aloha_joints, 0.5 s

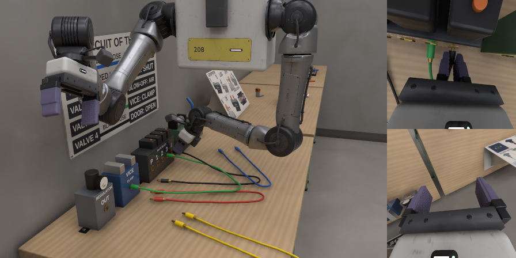R joints 48 7 -19 94 25 -107 120, 636 -131 392, 44 20 -87, 90 -9 43, 94. L joints 5 2 -103 103 -4 -68 15, -11 -195 63, 0 -55 -83, -100 0 0, 13. Torso joints 556. Base. Camera 1179 352 585, -88 -36 -32, -37 93 -2
[0.087, 0.031, -1.800, 1.802, -0.066, -1.181, 0.263, 0.14, 0.840, 0.127, -0.332, 1.643, 0.445, -1.872, 2.097, 1.00, 0.556, 0.000, 0.000, 0.000]

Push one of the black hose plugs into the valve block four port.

[0.083, -0.002, -1.794, 1.766, -0.068, -1.155, 0.261, 0.00, 0.840, 0.131, -0.330, 1.644, 0.446, -1.874, 2.094, 1.00, 0.556, 0.000, 0.000, 0.000]
